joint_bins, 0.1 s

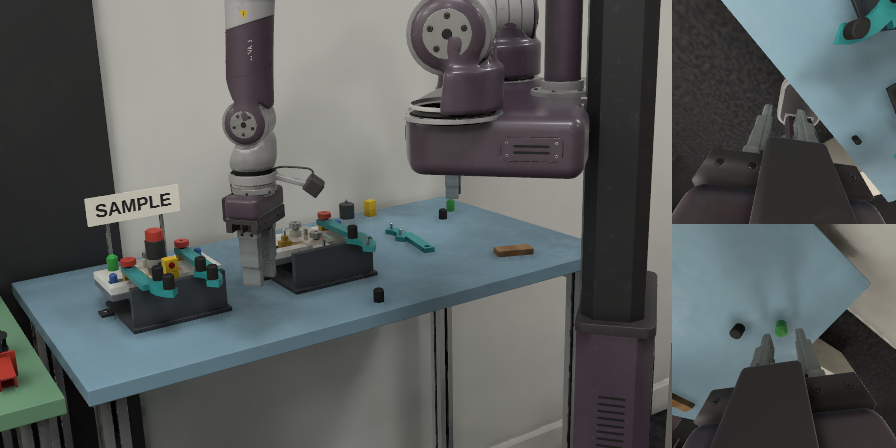R joints 67 71 6 81 0 22 -72, 237 -601 46, 0 0 -100, 9 -100 0, 33. L joints 6 23 52 101 5 4 -12, 342 218 120, 1 0 -100, -1 -100 0, 33. Torso joints 892. Base. Camera -185 1296 527, 34 -90 -27, -94 -34 -5

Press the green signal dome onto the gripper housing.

128 128 128 128 128 128 128 89 128 128 128 128 128 128 128 88 128 128 128 128
